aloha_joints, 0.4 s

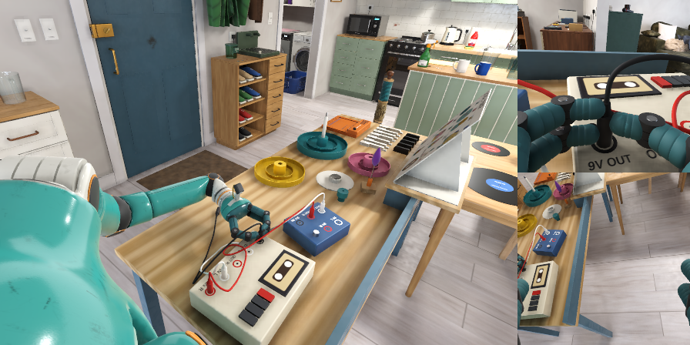R joints 69 76 -17 124 98 -70 124, 432 -138 433, 52 62 -59, 64 -74 -22, 126, tips 0 -75 146, 12 74 147, -12 74 147. L joints -1 45 22 74 128 -91 -4, 348 421 80, 43 -90 -13, -90 -43 2, 5, tips 0 13 130, 12 -7 130, -12 -10 131. Torso joints 482. Base. Camera 180 -108 607, 24 82 -52, 97 -25 4
[-0.024, 0.788, 0.377, 1.296, 2.241, -1.584, -0.074, 0.04, 0.000, 0.013, 0.130, 0.012, -0.007, 0.130, -0.012, -0.010, 0.131, 1.208, 1.333, -0.304, 2.172, 1.704, -1.218, 2.166, 1.00, 0.000, -0.075, 0.146, 0.012, 0.074, 0.147, -0.012, 0.074, 0.147, 0.482, 0.000, 0.000, 0.000]

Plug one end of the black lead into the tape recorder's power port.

[-0.024, 0.788, 0.376, 1.296, 2.239, -1.583, -0.075, 0.21, 0.000, 0.023, 0.129, 0.012, -0.022, 0.131, -0.012, -0.022, 0.131, 1.207, 1.333, -0.304, 2.172, 1.704, -1.217, 2.166, 1.00, 0.000, -0.075, 0.146, 0.012, 0.074, 0.147, -0.012, 0.074, 0.147, 0.482, 0.000, 0.000, 0.000]
